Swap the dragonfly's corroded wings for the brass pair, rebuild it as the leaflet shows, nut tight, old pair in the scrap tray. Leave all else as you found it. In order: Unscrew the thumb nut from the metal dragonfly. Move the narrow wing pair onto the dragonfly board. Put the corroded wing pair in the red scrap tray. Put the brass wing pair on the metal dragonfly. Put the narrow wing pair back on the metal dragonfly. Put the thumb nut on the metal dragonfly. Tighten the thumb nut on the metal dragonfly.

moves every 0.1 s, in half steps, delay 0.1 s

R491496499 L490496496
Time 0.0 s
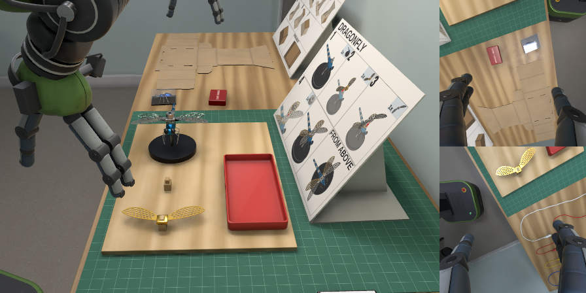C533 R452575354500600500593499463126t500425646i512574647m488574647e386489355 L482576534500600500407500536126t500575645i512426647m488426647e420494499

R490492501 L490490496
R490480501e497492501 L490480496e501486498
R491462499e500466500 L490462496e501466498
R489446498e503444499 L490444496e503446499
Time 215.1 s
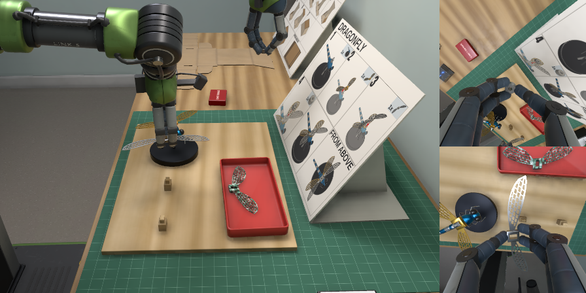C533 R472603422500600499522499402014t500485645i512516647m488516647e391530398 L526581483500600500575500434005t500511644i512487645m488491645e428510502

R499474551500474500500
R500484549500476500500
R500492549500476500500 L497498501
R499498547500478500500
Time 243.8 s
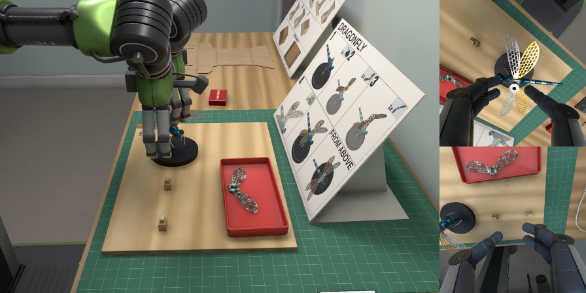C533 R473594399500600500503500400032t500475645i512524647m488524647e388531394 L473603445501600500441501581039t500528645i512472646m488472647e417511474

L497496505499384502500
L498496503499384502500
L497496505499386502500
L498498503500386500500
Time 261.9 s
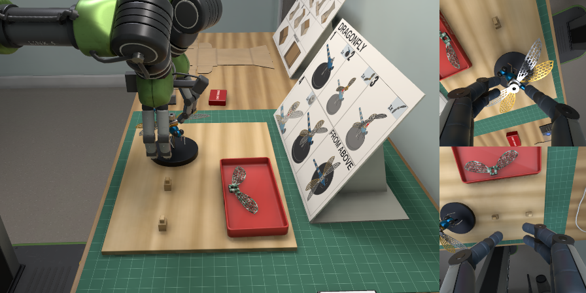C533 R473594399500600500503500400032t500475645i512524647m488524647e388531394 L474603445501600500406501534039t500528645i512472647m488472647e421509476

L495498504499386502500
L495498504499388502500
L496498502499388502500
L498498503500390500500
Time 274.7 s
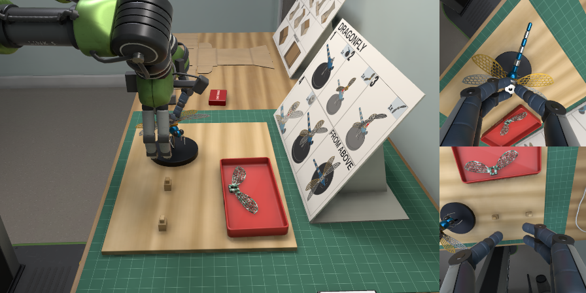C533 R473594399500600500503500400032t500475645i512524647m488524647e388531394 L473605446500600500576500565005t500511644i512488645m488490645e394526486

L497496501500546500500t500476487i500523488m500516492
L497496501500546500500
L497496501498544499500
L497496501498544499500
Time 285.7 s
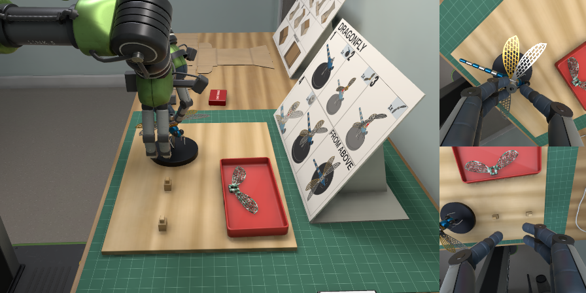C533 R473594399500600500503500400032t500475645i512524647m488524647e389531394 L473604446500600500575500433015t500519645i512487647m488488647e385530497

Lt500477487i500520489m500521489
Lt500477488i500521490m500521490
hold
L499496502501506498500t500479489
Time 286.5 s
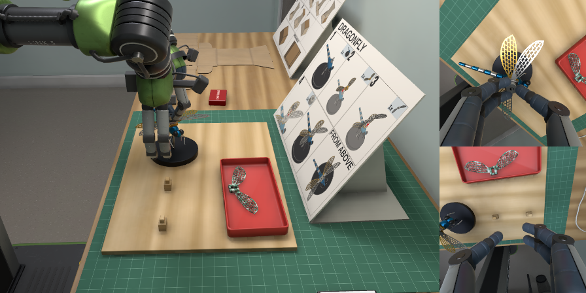C533 R473594399500600500503500400032t500475645i512524647m488524647e389531394 L473605445500600500568501426005t500513643i512489646m488493645e386530497

L497496501498540499500
L499496502500540500500
L498496499500542500500
L498496499500542500500
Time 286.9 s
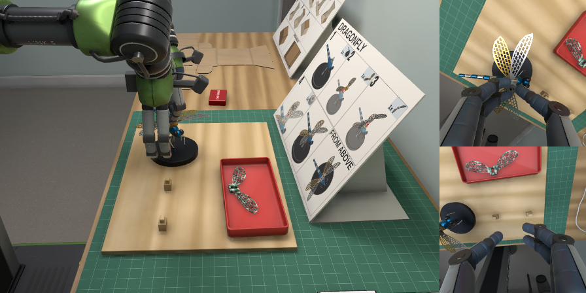C533 R473594399500600500503500400032t500475645i512524647m488524647e389531394 L473605445500600500549500413005t500513643i512489646m488493645e387530497

L498496499498542499500
L498496499498542499500
L498496499498542499500
L498496499500544500500
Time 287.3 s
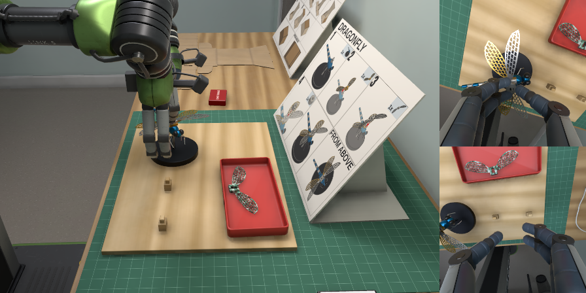C533 R473594399500600500503500400032t500475645i512524647m488524647e389531394 L472605445500600500526500403005t500513643i512489646m488493645e390529496

L497496501499544502500
L497498501499544502500i500522489
L497498501499544502500
L497496501500546500500
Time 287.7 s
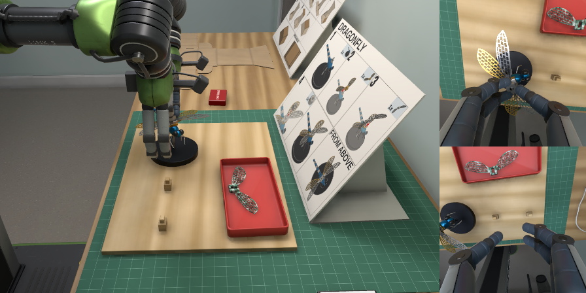C533 R473594399500600500503500400032t500475645i512524647m488524647e389531394 L472605445500600500501500400005t500513643i512489646m488493645e394528495

L496496500500546500500
L496498500500546500500
L496498500500546500500
L496496500500546500500
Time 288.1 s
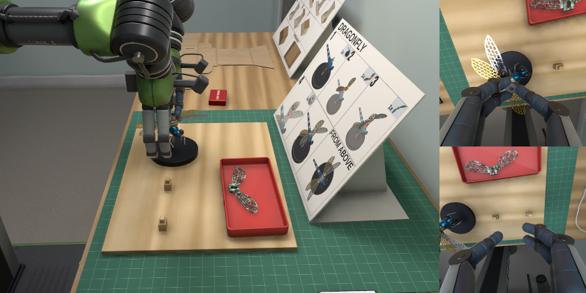C533 R473594399500600500503500400032t500475645i512524647m488524647e389531394 L472605446500600500475500403005t500513643i512489646m488493645e398526494

L496496500499546502500
L496496500499546502500
L496496500499546502500
L496496500500546500500
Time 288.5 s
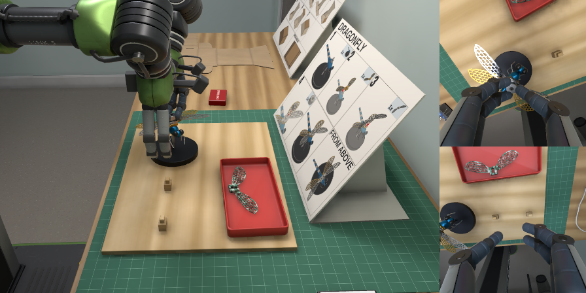C533 R473594399500600500503500400032t500475645i512524647m488524647e388531394 L472605446500600500450500413005t500513643i512489646m488493645e403524492

L496498500500546500500
L497498501500546500500
L496498500500546500500
L496496500502546501500
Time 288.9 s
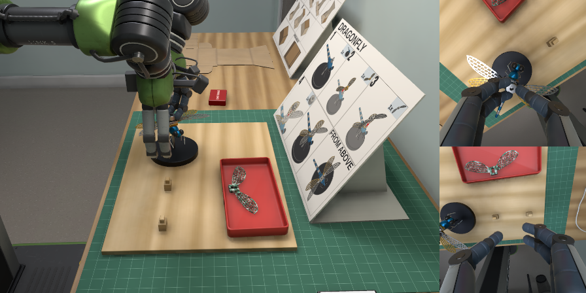C533 R473594399500600500503500400032t500475645i512524647m488524647e388531394 L472605446501600500429500430005t500513643i512489646m488493645e408522490

L496496500502546501500
L497496501502546501500
L497496501500544500500
L496496500500544500500
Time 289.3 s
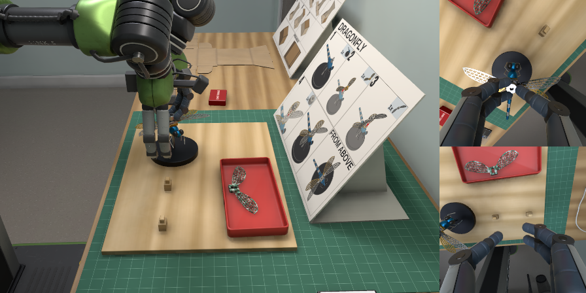C533 R473594399500600500503500400032t500475645i512524647m488524647e388531394 L472605446500600500413500451005t500513643i512489646m488493645e412519487

L496496500500544500500
L497498501502544501500
L496498502502544501500
L496498502502544501500
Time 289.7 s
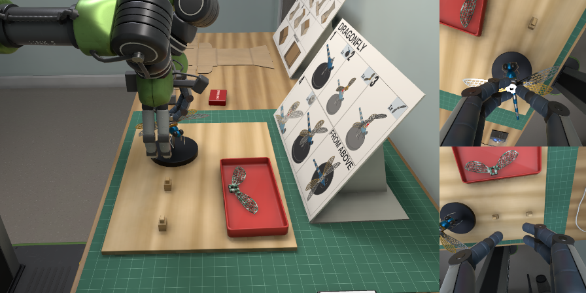C533 R473594399500600500503500400032t500475645i512524647m488524647e388531394 L472605446500600500403500474005t500513643i512489646m488494645e415516484

L496496502500542500500
L496496502500542500500
L496498502500540500500
L496498502502540501500
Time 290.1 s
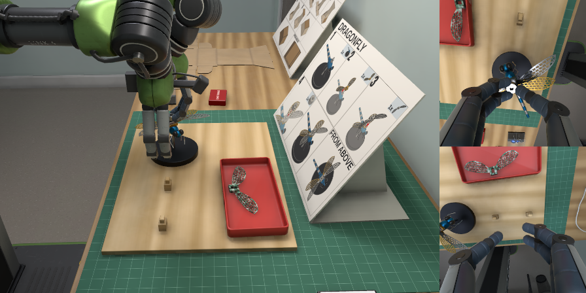C533 R473594399500600500503500400032t500475645i512524647m488524647e388531394 L472605446500600499400500499005t500513643i512489646m488494645e418513482

L496498502502540501500
L496498502502540501500
L496498502502540501500
L494498501501532498500
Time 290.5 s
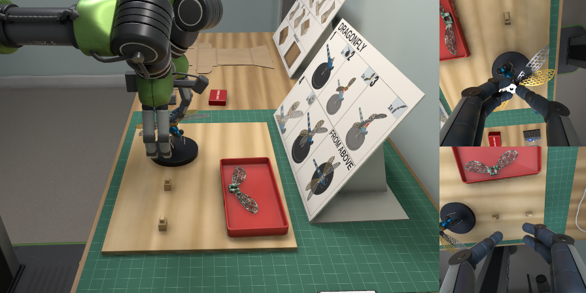C533 R473594399500600500503500400032t500475645i512524647m488524647e388531394 L473605446500600499402500521005t500513643i512489646m488494645e420511479

hold
Lt500479490i500523488m500517491
L495498504502502501500
L495498504
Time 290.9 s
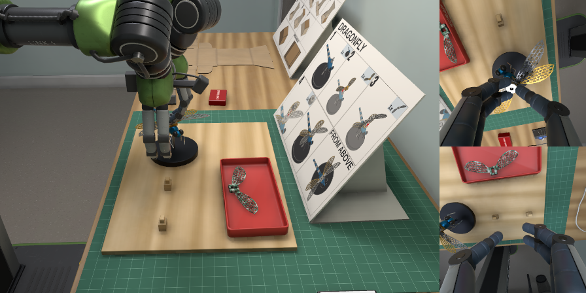C533 R473594399500600500503500400032t500475645i512524647m488524647e388531394 L472605446501600499405501532005t500513643i512489646m488494645e420511478

hold
hold
L494498501500512500500
L495498504500526500500
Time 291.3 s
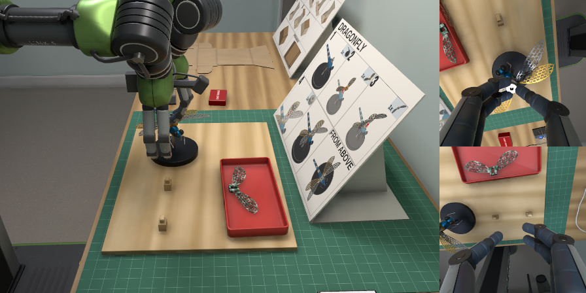C533 R474594399500600500503500400032t500475645i512524647m488524647e388531394 L473605446500600500405500533005t500513643i512489646m488494645e421510477

L495498504501536498500
L495498504503538499500
L496498502503540499500
L496498502502542501500
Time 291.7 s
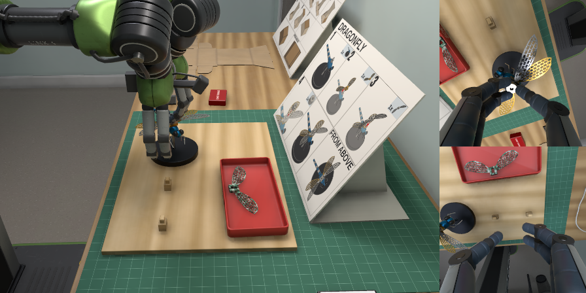C533 R473594399500600500503500400032t500475645i512524647m488524647e388531394 L473605446500600500413500550005t500513643i512489646m488494645e420510476

L495496504500542500500
L495496504500542500500
L495496504501542498500
L496496502503544499500
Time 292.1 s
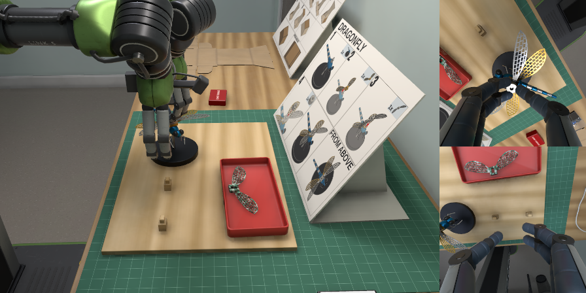C533 R473594399500600500503500400032t500475645i512524647m488524647e388531394 L473605446500600499428500569005t500513643i512489646m488494645e419510475

L496496502503544499500
L496496502501546498500
L495496504501546498500
L495496504501546498500
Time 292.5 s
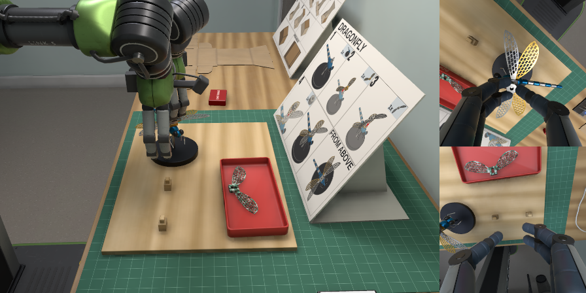C533 R473594399500600500503500400032t500475645i512524647m488524647e388531394 L473605446500600500448500585005t500513643i512489646m488494645e417511474

L495498504501546498500
L496498502500546500500
L498498503500546500500
L495498504501546498500
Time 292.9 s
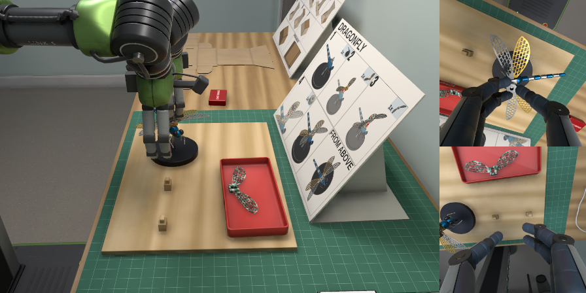C533 R473594399500600500503500400032t500475645i512524647m488524647e388531394 L473605446500600499472501596005t500513643i512489646m488494645e412514475

L496496502501548498500
L495496504501548498500
L498496503501548498500
L498498503501548498500
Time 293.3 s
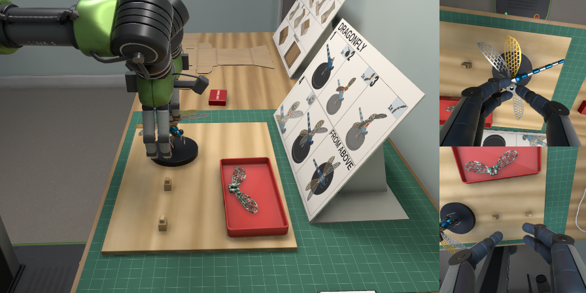C533 R473594399500600500503500400032t500475645i512524647m488524647e388531394 L473605446500600499499501600005t500513643i512489646m488494645e408517477

L498498503501548498500
L498498503501548498500
L498496503501548498500
L498496503501548498500
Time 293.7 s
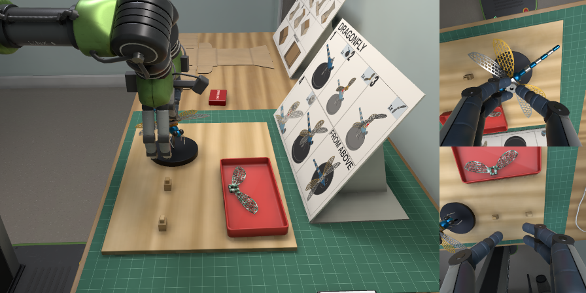C533 R473594399500600500503500400032t500475645i512524647m488524647e388531394 L473605446500600500527501596005t500513643i512489646m488494645e404520479

L498496503501548498500
L498496503501548498500
L498496503501548498500
L496498502499548497500
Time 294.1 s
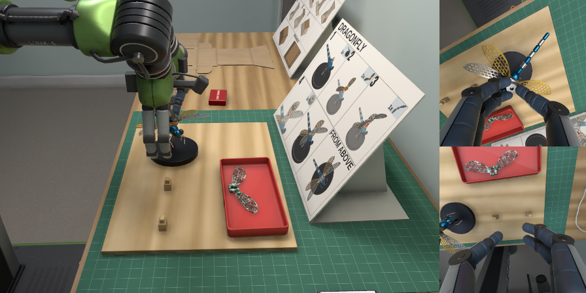C533 R473594399500600500503500400032t500475645i512524647m488524647e388531394 L473605446499600500552500585005t500513643i512489646m488494645e399523481

L496498502499548497500
L499498502499548497500
L499496502500546500500
L499496502500546500500
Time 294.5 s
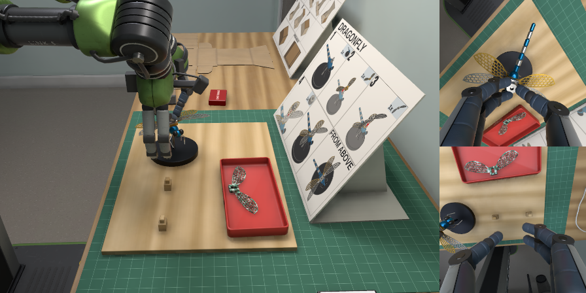C533 R473594399500600500503500400032t500475645i512524647m488524647e388531394 L473605446500600500573500568005t500513643i512489646m488494645e395526485

L499496502501546498500
L499496502499546497500
L501496503499546497500
L501496503498544499500
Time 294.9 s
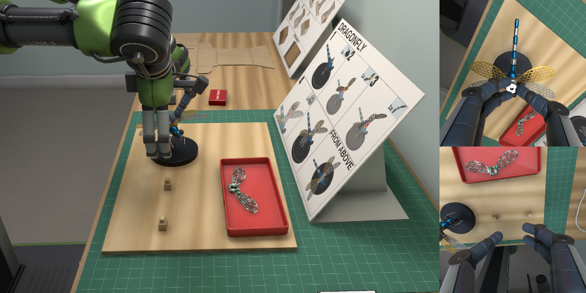C533 R473594399500600500503500400032t500475645i512524647m488524647e389531394 L473605445499600500589500546005t500513643i512489646m488494645e391527488

L501496503499544497500
L501496503499544497500
L501496503499544497500
L500496504498544499500
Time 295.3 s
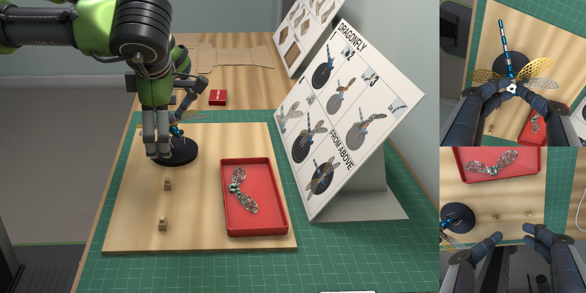C533 R473594399500600500503500400032t500475645i512524647m488524647e389531394 L473605445500600500598500522004t500513643i512489646m488494645e388529491

L498496503498542499500
L499496502498542499500
L499496502499542497500
L499498502499540497500
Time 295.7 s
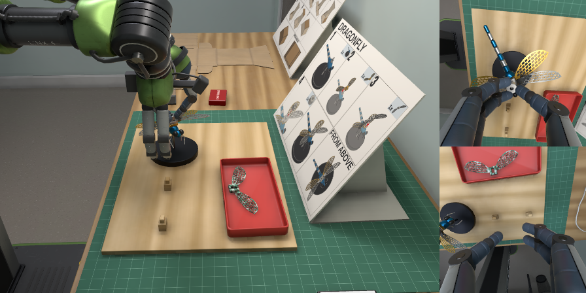C533 R473594399500600500503500400032t500475645i512524647m488524647e389531394 L473605445499600500600501498004t500513643i512489646m488494645e386530493

L499496502499540497500
L499496502500536500500
L499496502500526500500
hold
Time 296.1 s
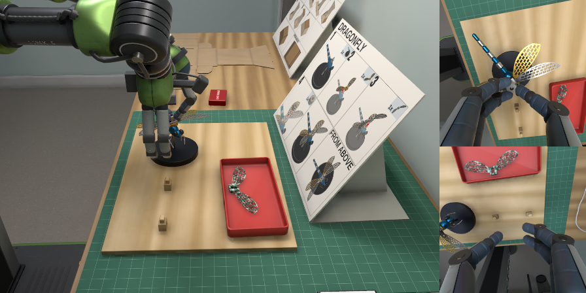C533 R473594399500600500503500400032t500475645i512524647m488524647e389531394 L473605445500600500597500475004t500513643i512489646m488494645e385530495

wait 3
Lt500489495i500512494m500508496
Lt500499500i500501500m500501500
Lt500501500i500499500m500499500
Lt500503500i500498500m500498500
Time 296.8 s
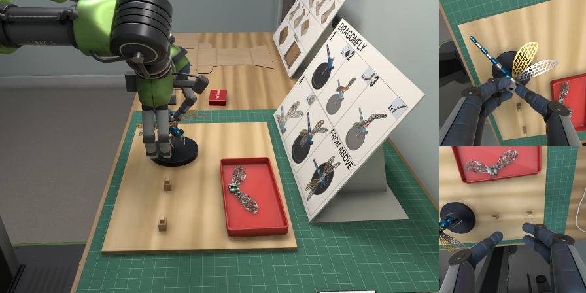C533 R473594399500600500503500400032t500475645i512524647m488524647e389531394 L473605445500600500596500472006t500513643i512488646m488493645e385530495

Lt500504499i500497499m500497499
Lt500509501i500491500m500488500
Lt500513502i500485500m500479500
Lt500509502i500486500m500478500
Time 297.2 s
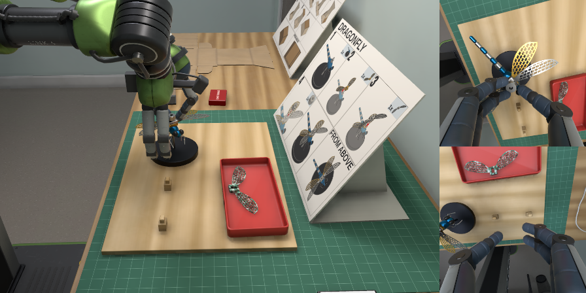C533 R473594399500600500503500400032t500475645i512524647m488524647e389531394 L473604445500600500596500472016t500518643i512483646m488488645e385530495

Lt500506501i500493500m500488500
Lm500498500
L497498501i500501500m500502501
L496494502
L496492502500488500500
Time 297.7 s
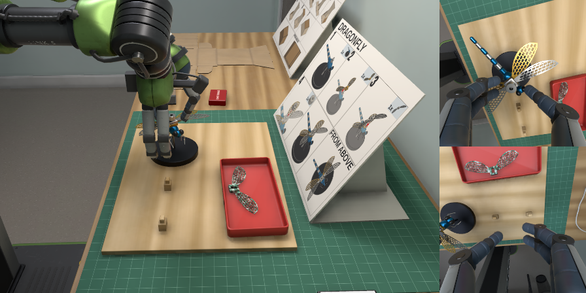C533 R473594399500600500503500400032t500475645i512524647m488524647e389531394 L473604445500600500596500472040t500528645i512472646m488471646e385530495

L496492502500466500500m500501500
L497496501500442500500
L497498501500426500500
L497498501500418500500
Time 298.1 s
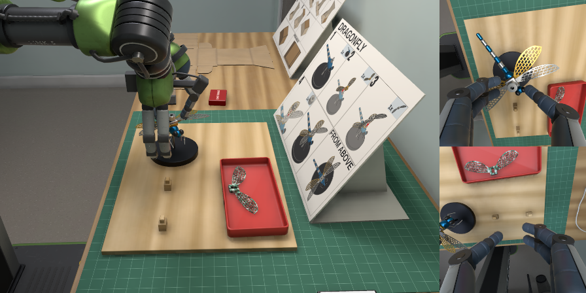C533 R473594399500600500503500400032t500475645i512524647m488524647e389531394 L473604446500600500599500487039t500528645i512472646m488472647e385530495

L498496499501414498500
L498498499501410498500
L500498500501408498500
L500498500500404500500
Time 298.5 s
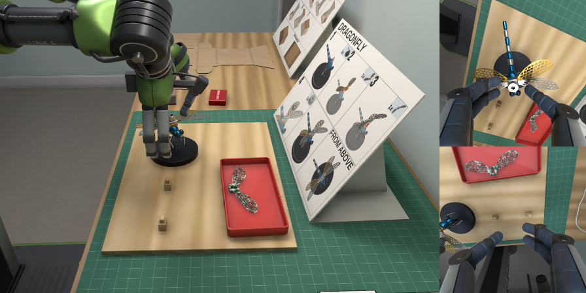C533 R473594399500600500503500400032t500475645i512524647m488524647e389531394 L472604445500600500594500535039t500528645i512472646m488472646e389528490

L500496500500402500500
L499496502500398500500
L499498502502396501500
L499498502502394501500
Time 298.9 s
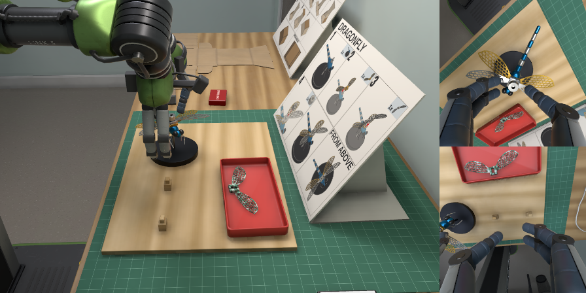C533 R473594399500600500503500400032t500475645i512524647m488524647e389531394 L473604445500600499560500580039t500528645i512472646m488472646e396525483

L499498502502394501500
L498498503500392500500
L498498503500390500500
L498498503499388502500
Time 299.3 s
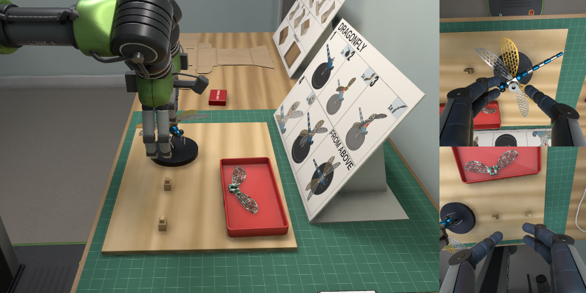C533 R473594399500600500503500400032t500475645i512524647m488524647e389531394 L473604445501600500502500600039t500528645i512472646m488472646e407518477

L499498502499386502500
L498498503499386502500
L498496503502386501500
L498496503499386502500
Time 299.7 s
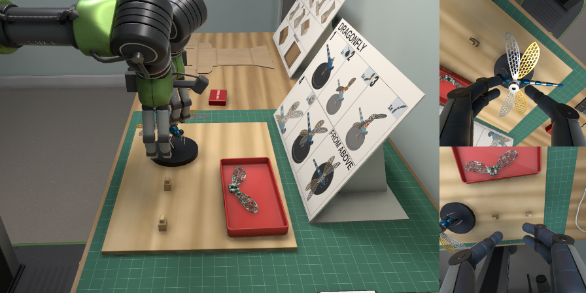C533 R473594399500600500503500400032t500475645i512524647m488524647e388531394 L473604445501600500440501580039t500528645i512472646m488472646e417511474

L498496503499386502500
L498498503499384502500
L498498503500386500500
L497498505500386500500
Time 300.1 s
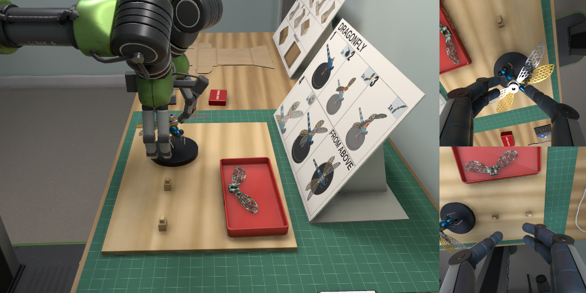C533 R473594399500600500503500400032t500475645i512524647m488524647e388531394 L473604445500600500403500526039t500528645i512472646m488472646e421510478

L495498504498386499500
L496496502497388501500
L496496502497388501500
L496496502499390502500
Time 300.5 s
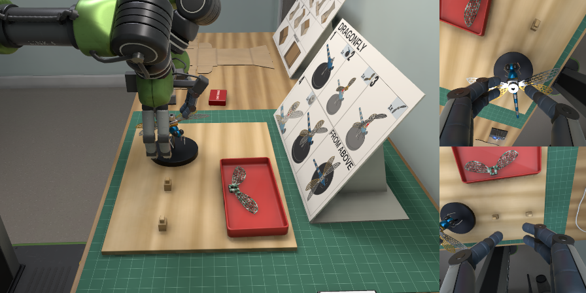C533 R473594399500600500503500400032t500475645i512524647m488524647e388531394 L473604446501600500408501461039t500528645i512472646m488472646e415516485

L496498502500392500500
L497500501498394499500
L497500501498396499500
L496500502498398499500
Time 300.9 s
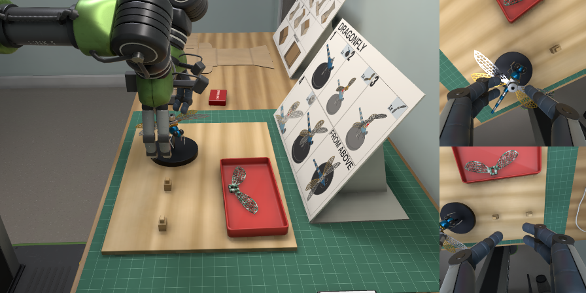C533 R473594399500600500503500400032t500475645i512524647m488524647e388531394 L473603446500600501449500414039t500528645i512472646m488472646e405523491

L496498502498402499500
L496500502500404500500
L497500501500408500500
L497500501501410498500
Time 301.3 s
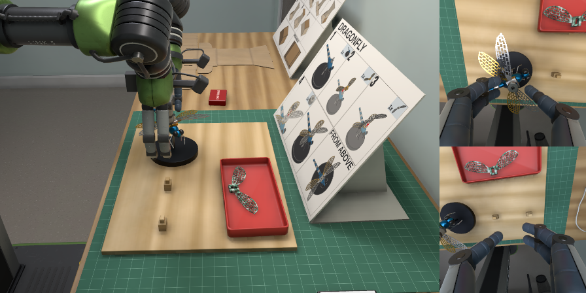C533 R473594399500600500503500400032t500475645i512524647m488524647e389531394 L473603446499600500505500400039t500528645i512472646m488472646e394528495

L498498499499414497500
L497498501499418497500
L497498501499422497500
L498498499499438497500
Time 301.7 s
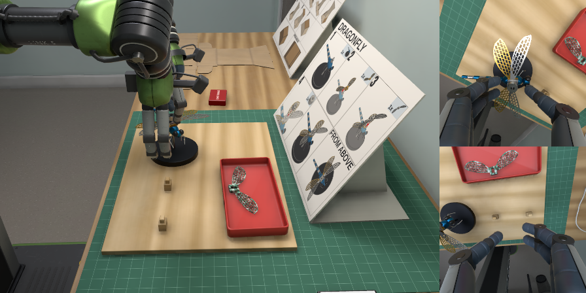C533 R473594399500600500503500400032t500475645i512524647m488524647e389531394 L473604446499600500553500415039t500528645i512472646m488472646e387530497

L498500499498462499500
hold
hold
L497498501
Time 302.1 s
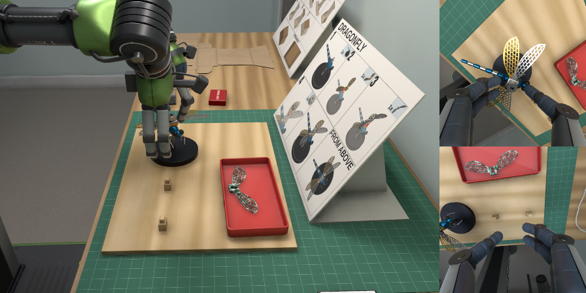C533 R473594399500600500503500400032t500475645i512524647m488524647e389531394 L473604446500600499575499433039t500528645i512472646m488472646e385530497

hold
Lt500496500i500504500m500504500
L497500501m500505500
L498502499t500496500i500504500
L498504499t500496500i500504500m500505500
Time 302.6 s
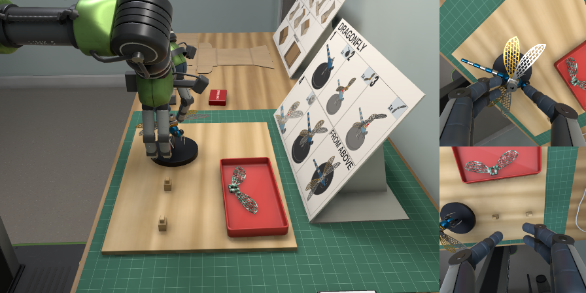C533 R473594399500600500503500400032t500475645i512524647m488524647e389531394 L473603446500600499575499433034t500526645i512475646m488475646e384530497

L499504497t500496500i500504500m500505500
Lt500499500i500501500m500501500
Lt500493498i500505499m500505499
Lt500499500i500502500m500501500
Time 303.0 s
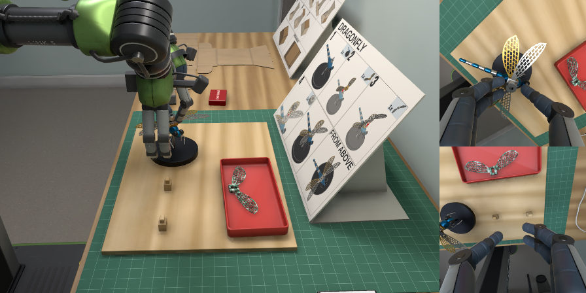C533 R473594399500600500503500400032t500475645i512524647m488524647e389531394 L473604445500600499575499433026t500522645i512479646m488479646e385530497

Lt500494498i500504499m500505499
Lt500502502i500500501m500500501
Lt500496499i500503499m500504499
L497500501t500503502i500499501m500498501
L497502501t500502500
L499504502t500503501
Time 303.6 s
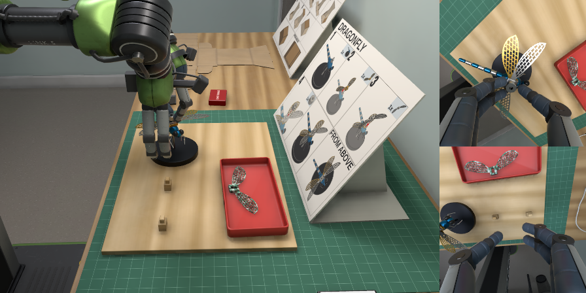C533 R473594399500600500503500400032t500475645i512524647m488524647e389531394 L473604445500600499575499433019t500518645i512482646m488483646e385530497

L499502502m500499500
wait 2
Lt500496500i500504500m500505500
Lt500495500i500505500
Lt500495500i500505500m500505500
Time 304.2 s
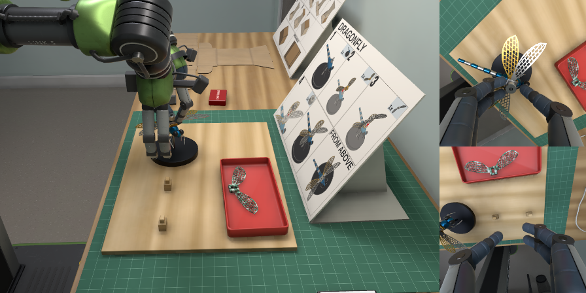C533 R473594399500600500503500400032t500475645i512524647m488524647e389531394 L473605445500600499575499433021t500520646i512481647m488482647e385530497

Lt500495500i500505500m500505500
Lt500495500i500506500m500505500
Lt500496499i500504499m500503499
Lt500489495i500509496m500508496
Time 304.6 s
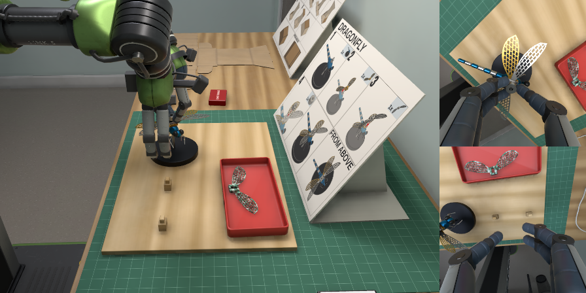C533 R473594399500600500503500400032t500475645i512524647m488524647e389531394 L473605445500600499575499433010t500514646i512486648m488488647e385530497

Lt500482491i500514493m500513494
Lt500484492
Lt500484492i500514494m500513495
Lt500483492i500515494m500514494
L497498501500512500500t500482491i500516493
